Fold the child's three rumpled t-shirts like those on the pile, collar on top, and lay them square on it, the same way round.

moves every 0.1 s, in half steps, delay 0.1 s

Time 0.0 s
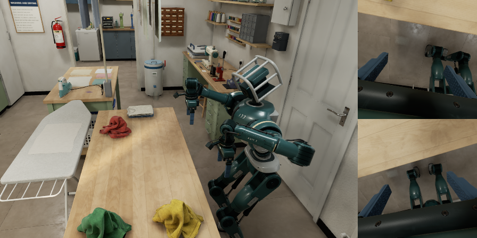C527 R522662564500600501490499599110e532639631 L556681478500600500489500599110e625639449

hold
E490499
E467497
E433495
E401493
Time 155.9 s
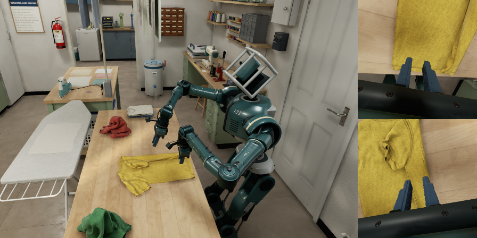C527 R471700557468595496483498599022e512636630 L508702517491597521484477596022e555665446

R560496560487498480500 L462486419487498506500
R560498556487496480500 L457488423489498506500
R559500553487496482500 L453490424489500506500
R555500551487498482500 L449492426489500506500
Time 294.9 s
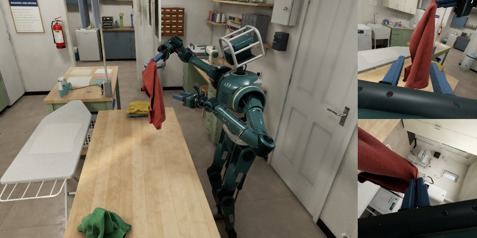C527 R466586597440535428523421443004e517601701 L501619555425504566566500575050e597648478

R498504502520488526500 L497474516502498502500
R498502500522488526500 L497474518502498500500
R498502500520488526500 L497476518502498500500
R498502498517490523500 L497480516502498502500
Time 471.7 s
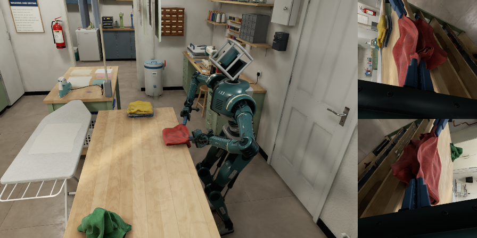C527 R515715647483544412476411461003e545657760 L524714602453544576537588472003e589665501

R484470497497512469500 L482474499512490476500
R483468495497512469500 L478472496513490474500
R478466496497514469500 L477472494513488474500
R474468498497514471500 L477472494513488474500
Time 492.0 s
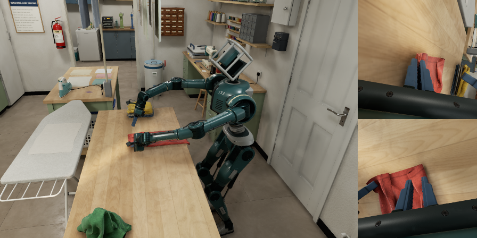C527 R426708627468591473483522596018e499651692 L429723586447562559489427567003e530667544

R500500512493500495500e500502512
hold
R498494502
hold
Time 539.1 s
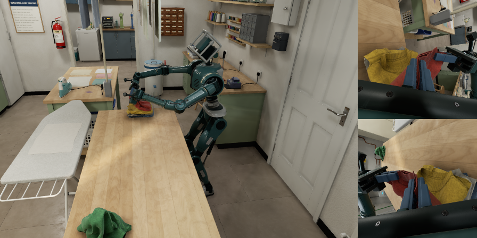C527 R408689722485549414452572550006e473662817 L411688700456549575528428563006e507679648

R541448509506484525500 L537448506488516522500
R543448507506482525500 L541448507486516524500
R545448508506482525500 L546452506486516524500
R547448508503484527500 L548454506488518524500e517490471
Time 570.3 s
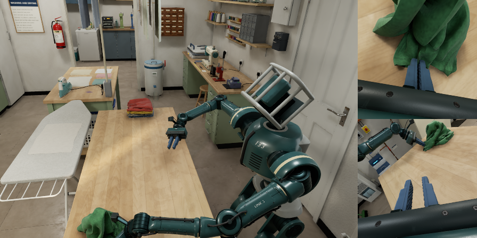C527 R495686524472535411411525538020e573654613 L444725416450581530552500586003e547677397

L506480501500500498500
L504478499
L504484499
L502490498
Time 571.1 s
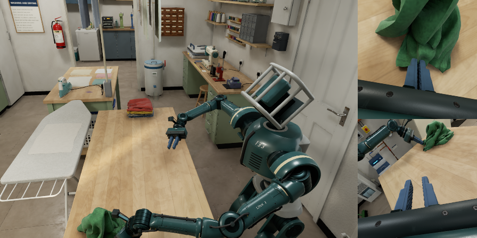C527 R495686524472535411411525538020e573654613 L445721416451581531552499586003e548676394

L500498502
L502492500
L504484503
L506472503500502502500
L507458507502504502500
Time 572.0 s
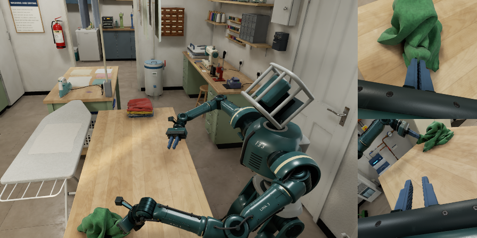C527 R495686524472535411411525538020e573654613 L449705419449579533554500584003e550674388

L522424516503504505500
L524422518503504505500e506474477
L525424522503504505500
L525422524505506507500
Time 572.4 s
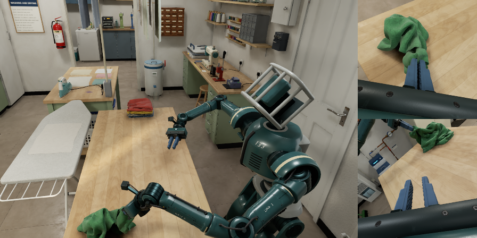C527 R495686524472535411411525538020e573654613 L454689422447577536556500583003e552670383

L525424524507506507500
L525424522509506509500
L527422520509506509500
L527422520507504507500
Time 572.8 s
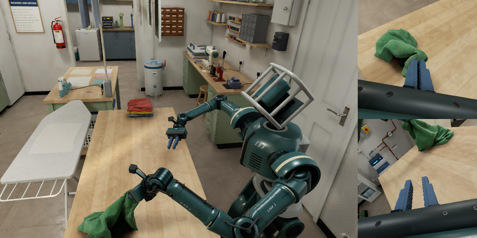C527 R495686524472535411411525538020e573654613 L459672427444571542560500580003e553666380

L527422522507504507500
L529424525507506507500
L529428523507506509500
L529428525507506509500
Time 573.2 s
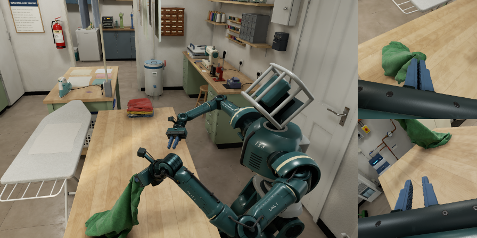C527 R495686524472535411411525538020e573654613 L465656432441566547562500578003e554662378

L529430525507506507500e501476494
L530430525507506507500
L534432526507504507500
L538428528507506509500
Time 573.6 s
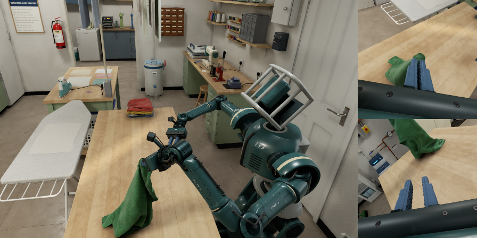C527 R495686524472535411411525538020e573655613 L471641437439560552565500576003e554657377

L538430528507506507500
L539432524507506507500
L538430526507506507500
L536428528509508507500
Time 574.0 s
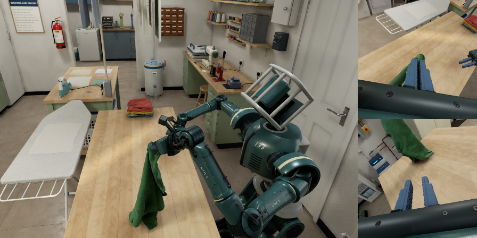C527 R495686524472535411411525538020e573655613 L479626443438554557568500573003e553652378

L536430530509508507500
L538432528507506507500
L540432531507506507500
L539434533507506505500
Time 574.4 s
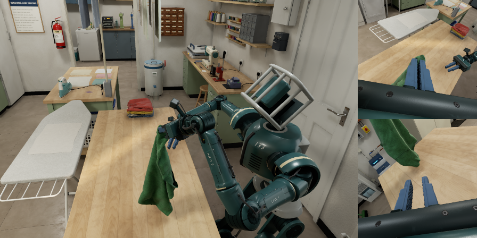C527 R495686524472535411411525538020e573655613 L487611449438547563572500570003e552646380

L539436533507506505500
L540440531507506507500
L536448528507506507500
L529458523505504505500
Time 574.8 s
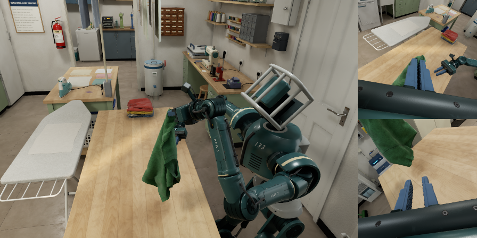C527 R495686524472535411411525538020e573655613 L496598456439541568575500567003e550639383

L520470515504504503500
L511482506
L504492501
hold
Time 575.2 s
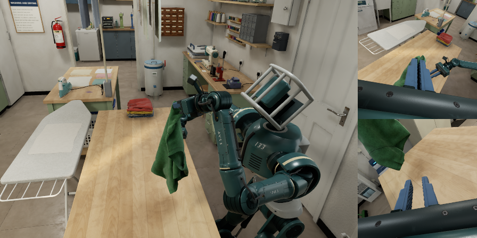C527 R495686524472535411411525538020e573655613 L499592459440538570576500565003e550636385

hold
hold
R500496500 L500498500
R500486500e500488500 L500488500e500488498
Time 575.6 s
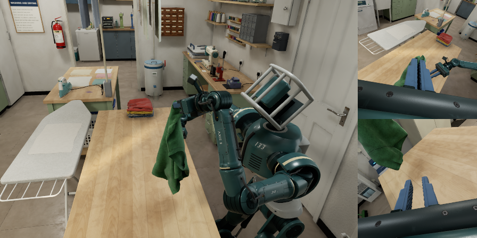C527 R495686524472535411411525538020e573655613 L499592459440538570576500565003e550636385

R500472500e500470500 L502472500e500472498
R500458500e500456500 L502456500e500458500
R500446500e500454500 L500448498e500450502
R500446500e502454500 L500446500e500448502
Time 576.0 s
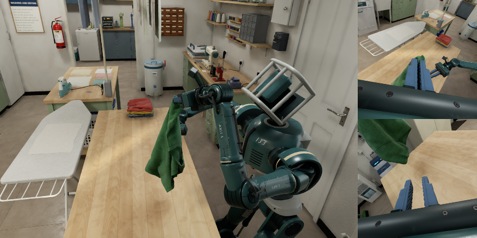C527 R495679524472535411411525538020e573650613 L500585459440538570576500565003e550630385

R500452500e500454500 L500450500e500452502
R500454500e500454500 L500454500e500454500
R500456500e500454500 L500456500e500456498
R500466500e498456500 L500466500e501464496
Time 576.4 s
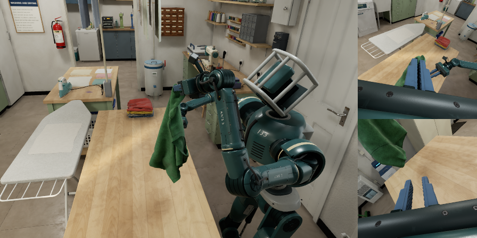C527 R495668524472535411411525538020e573640613 L499575459440539570576500565003e550619386

R500482500 L500482500
hold
hold
hold
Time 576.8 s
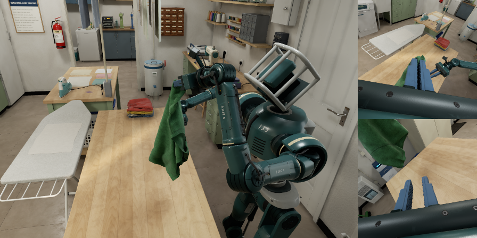C527 R495665524472535411411525538020e573634613 L499571459440538570576500565003e550615385

hold
hold
E500496
E500477
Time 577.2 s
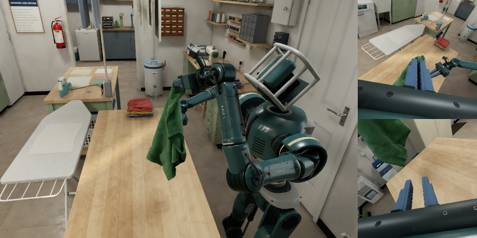C527 R495665524472535411411525538020e573634613 L499571459440538570576500565003e550615385

E500448
E500421
E500413
E500429
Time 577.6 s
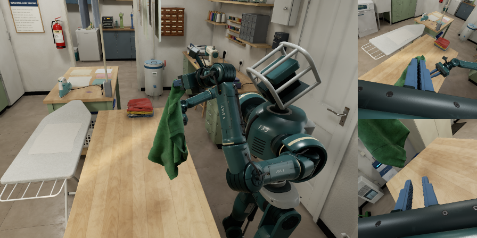C527 R495665524472535411411525538020e573634613 L499571459440538570576500565003e550615385

hold
hold
hold
hold
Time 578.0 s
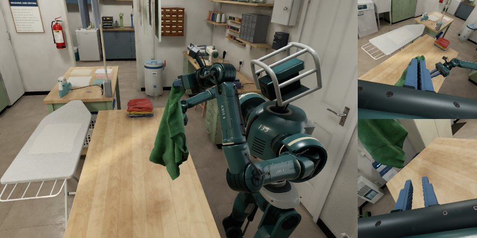C527 R495665524472535411411525538020e573634613 L500571459440538570576500565003e550615385

hold
hold
hold
hold
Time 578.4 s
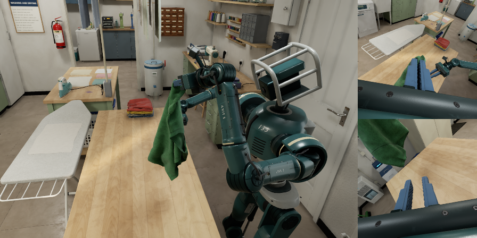C527 R495665524472535411411525538020e573634613 L499571459440538570576500565003e550615385

hold
hold
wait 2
R501502496498498502520 L500498500
R500506490495498503500 L500496500
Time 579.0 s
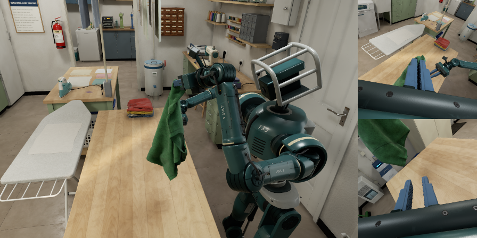C527 R495665524472535411411525538020e573634613 L499571459440538570576500565003e550615385

R499514482493498507500 L500494500
R498518471488496510500 L502492500
R498524461484492514500 L502488500
R495526453481490515500 L500486500
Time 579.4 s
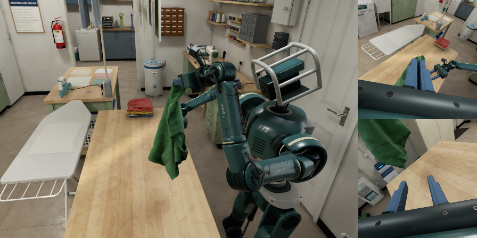C527 R495667520472528408409523534040e570637613 L500570459440538570576500565003e550614386

R494526450479490517500 L498484500
R493526452477492517500 L498486502
R498524451477492517500e490600462 L500484502
R498522447479492517500e491602452 L500484500
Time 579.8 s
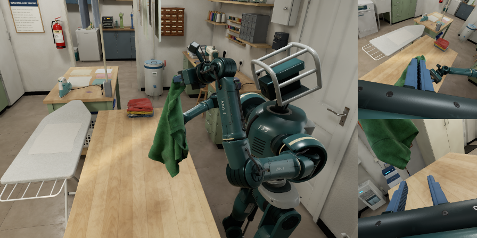C527 R494673510477511403404516525040e565652608 L499567459440539570576500565003e550611387

R497522443477492515500e491606440 L502484498
R493522440476492512500e491606428 L502484498
R493524440474492512500e495602416 L500482498
R495528443474492510500e496594406 L500484500
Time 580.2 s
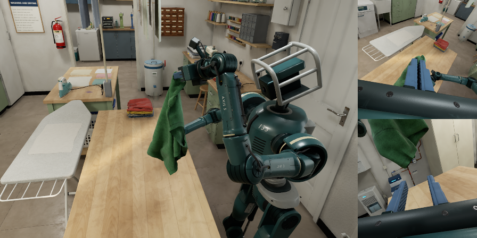C527 R493678496484489402402509515040e563679590 L500563459440538570576500565003e550608388

R495530441476492510500e500586399 L500486500
R495526441476492510500e498572394 L500486500
R498520449478494509500e499554405 L500486502
R498512459483496507500e498536423 L500488502
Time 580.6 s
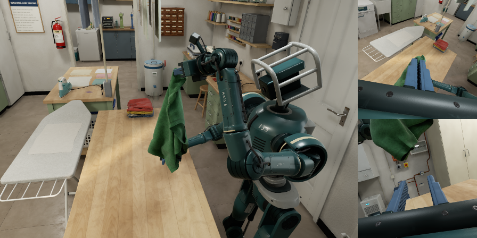C527 R492684485490472404400504509040e563692574 L500561459440539570576500565003e550606389

R498508473489496504500 L500492502
R497506483e498512463 L500494500
R497502491498500502500
hold
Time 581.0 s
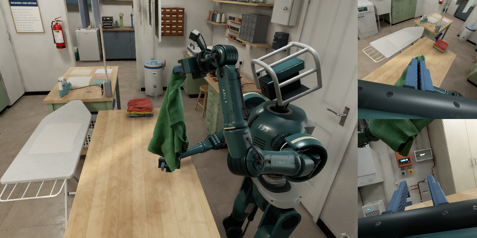C527 R492686479494463407400501506040e563698561 L499559459440539570576500565003e550604390

R500500500500500500500
hold
hold
hold
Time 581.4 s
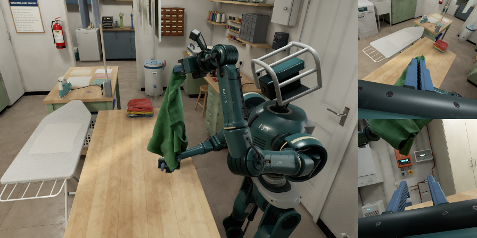C527 R492686478494463407400501506040e563698560 L499559459440538570576500565003e550604390

hold
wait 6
L502500500498500502500
L502500500495502503500
L502500500493504505500
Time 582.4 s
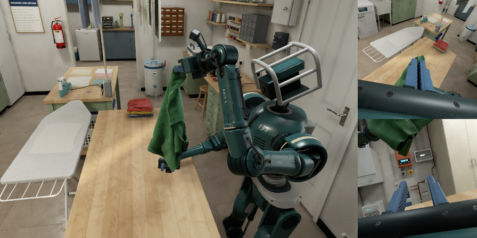C527 R492686478494463407400501506040e563698560 L500559459440539570576501565003e550604390

L502500500489508506500
L502502500484510510500
L500502500480510511500
L500500500480512513500
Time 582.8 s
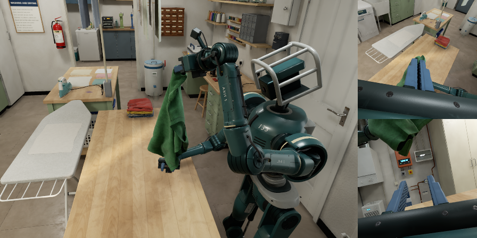C527 R492686478494463407400501506040e563698560 L500559459441541570579509561003e550603391

L502500500478512513500
L502500500478512513500
L502502500480512511500
L500502500480512511500
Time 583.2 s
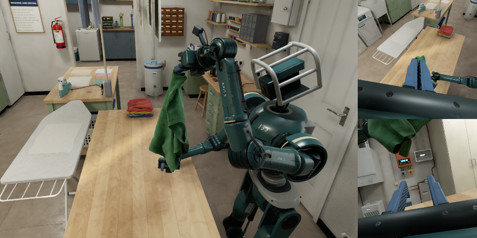C527 R492686478494463407400501506040e563698560 L500559459443547567582526551003e551600393

L500500500478512513500
L500500500478512513500
L502500500480510513500
L500500500480510513500
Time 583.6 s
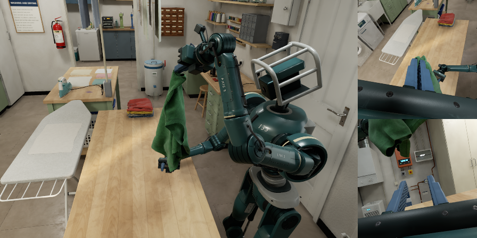C527 R492686478494463407400501506040e563698560 L500559459445553565584540538003e551597395

L500500500478512513500
L500500500480512511500
L502500500480512513500
L500500500478512513500
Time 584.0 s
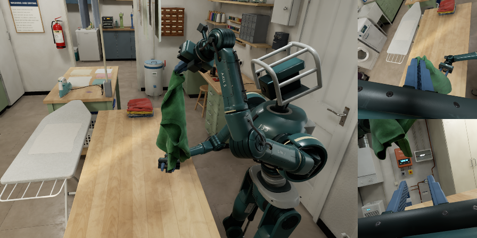C527 R492686478494463407400501506040e563698560 L500559460446558561582552524003e552594397

L500498500478512513500
L500498502478512513500
L500500502480512513500
L500500500480512513500
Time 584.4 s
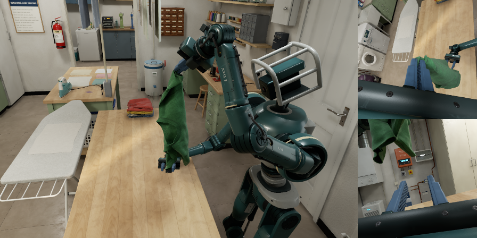C527 R492686478494463407400501506040e563698560 L500559460445563556578562507003e553591400

L500500498480512511500
L500498498478510511500
L500498500478510513500
L500500502480512513500
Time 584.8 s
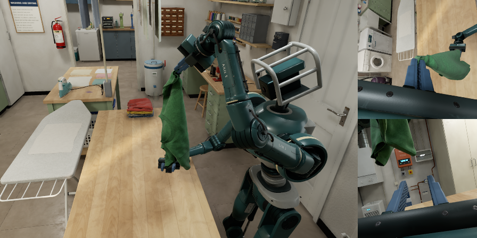C527 R492686478494463407400501506040e563698560 L500559459445566550573568490003e553588402

L498500500480512513500
L498500498478512513500
L500500500478512513500
L500500500480512511500
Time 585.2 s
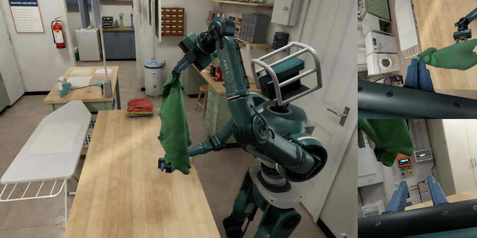C527 R492686478494463407400501506040e563698560 L500559460442569544564571473003e554586403

L500498498480512511500
L500498498480512513500
L500498500480512513500
L500500500482510511500
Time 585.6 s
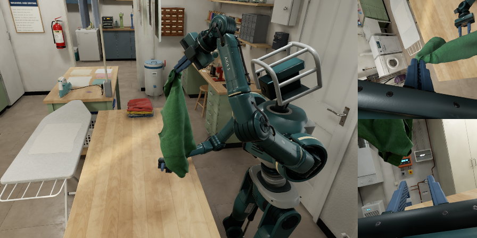C527 R492686478494463407400501506040e563698560 L500559459440570539555571456003e555584405

L498500500485508508500
L498500500491504505500
L500498500495502503500
hold
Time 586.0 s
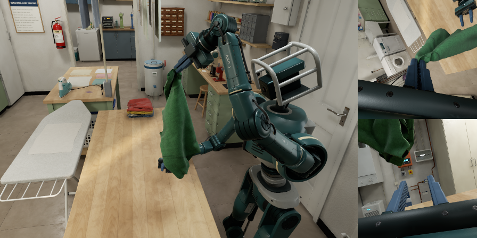C527 R492686478494463407400501506040e563698560 L500559460438571535548569445003e556583405

hold
hold
hold
hold
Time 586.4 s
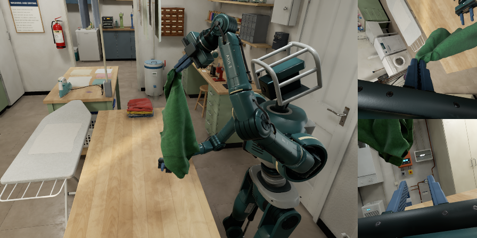C527 R492686478494463407400501506040e563698560 L500559459438570534547569445003e556583405

hold
hold
hold
hold
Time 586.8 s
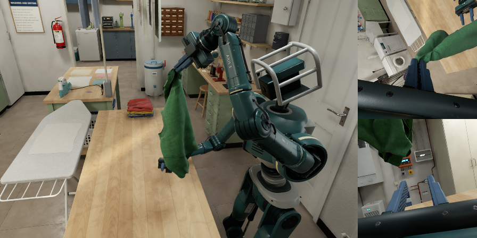C527 R492686478494463407400501506040e563698560 L500559459438570534547569445003e556583405

hold
hold
hold
hold
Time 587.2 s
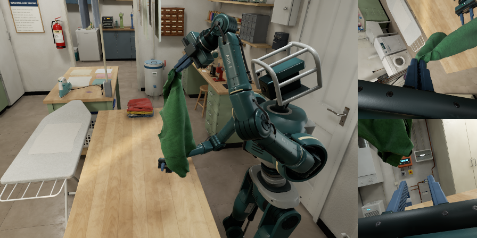C527 R492686478494463407400501506040e563698560 L500559459438570534547569445003e556583405

hold
hold
hold
hold
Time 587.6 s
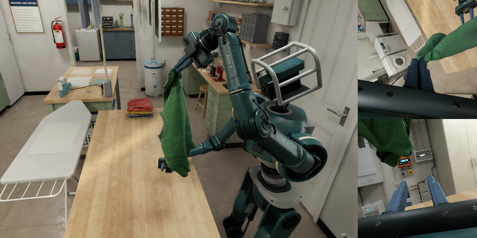C527 R492686478494463407400501506040e563698560 L500559459438570534547569445003e556583405

hold
hold
hold
hold
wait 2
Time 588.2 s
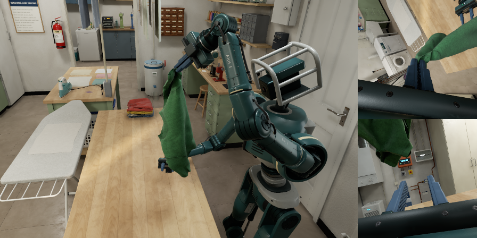C527 R492686478494463407400501506040e563698560 L500559459438570534547569445003e556583405

hold
hold
hold
hold
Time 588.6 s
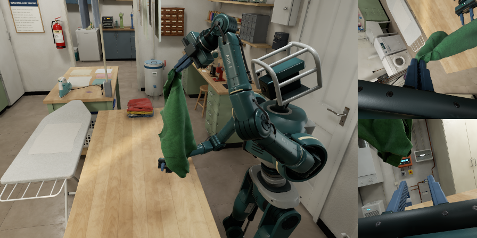C527 R492686478494463407400501506040e563698560 L500559459438570534547569445003e556583405

hold
hold
hold
hold
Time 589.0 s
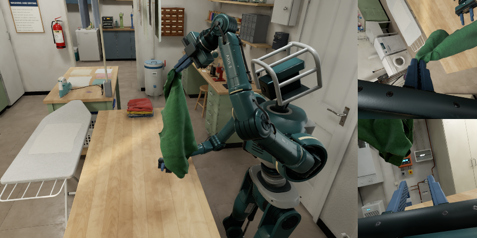C527 R492686478494463407400501506040e563698560 L500559459438570534547569445003e556583405

hold
hold
hold
hold
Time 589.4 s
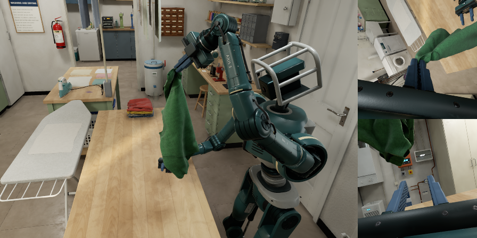C527 R492686478494463407400501506040e563698560 L500559459438570534547569445003e556583405

hold
hold
hold
R500500500500500500535
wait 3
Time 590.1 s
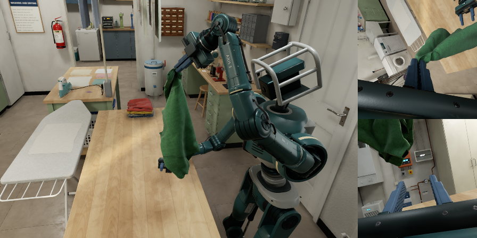C527 R492686478494463407400501506052e563698560 L500559459438570534547569445003e556583405

hold
hold
hold
hold
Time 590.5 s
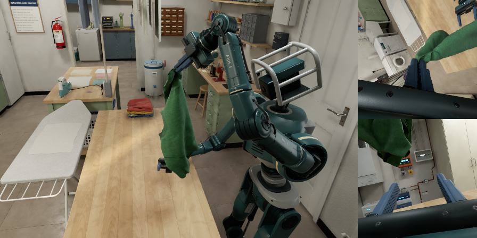C527 R492686478494463407400501506075e563698560 L500559459438570534547569445003e556583405

hold
hold
hold
hold
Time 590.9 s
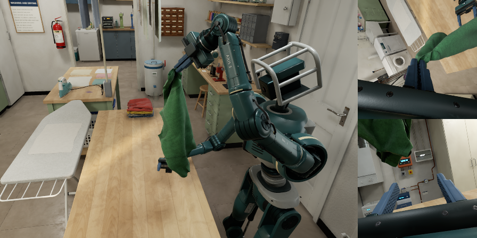C527 R492686478494463407400501506075e563698560 L500559459438570534547569445003e556583405

hold
hold
hold
hold
